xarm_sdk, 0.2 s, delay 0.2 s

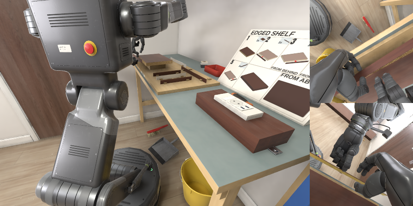R 502 -19 986, -4 7 -100, -48 87 8, 24, tips 15 29 124, 24 68 125, 6 67 125, -10 41 65, -21 39 59. L 460 -34 939, 61 -76 -24, 10 -22 97, 8, tips 18 -30 107, 18 -62 109, 6 -45 63, -10 -43 56, -22 -41 51. Base. Camera -518 -374 1147, 85 20 -49, 21 -98 -3
right.set_servo_cartesian([501.7, -19.3, 986.5, 175.3, -0.2, -150.9])
right.set_gripper_position(211)
right.move_thumb(15.3, 28.8, 123.6)
right.move_index(23.8, 68.3, 125.1)
right.move_middle(6.1, 67.1, 124.9)
right.move_ring(-9.7, 40.5, 64.8)
right.move_little(-21.2, 39.3, 58.7)
left.set_servo_cartesian([460.2, -33.8, 939.0, 103.8, -3.4, 37.9])
left.set_gripper_position(74)
left.move_thumb(17.8, -30.4, 106.5)
left.move_index(17.8, -62.1, 108.7)
left.move_middle(6.2, -45.3, 62.5)
left.move_ring(-9.8, -43.0, 55.6)
left.move_little(-21.7, -41.4, 50.8)
base.move(0.0, 0.0, 0.0)

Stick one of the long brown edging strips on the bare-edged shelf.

right.set_servo_cartesian([501.2, -9.3, 989.7, 164.2, -0.2, -151.2])
right.set_gripper_position(268)
right.move_thumb(15.0, 24.2, 124.1)
right.move_index(23.9, 69.2, 125.1)
right.move_middle(6.1, 70.0, 125.0)
right.move_ring(-9.7, 40.2, 66.6)
right.move_little(-21.1, 39.6, 59.7)
left.set_servo_cartesian([457.8, -29.8, 942.9, 103.9, -3.4, 37.9])
left.set_gripper_position(0)
left.move_thumb(16.6, -36.0, 103.2)
left.move_index(19.8, -52.2, 102.9)
left.move_middle(6.3, -44.4, 63.1)
left.move_ring(-10.0, -42.4, 55.9)
left.move_little(-20.9, -40.6, 51.5)
base.move(0.1, 0.1, 0.0)
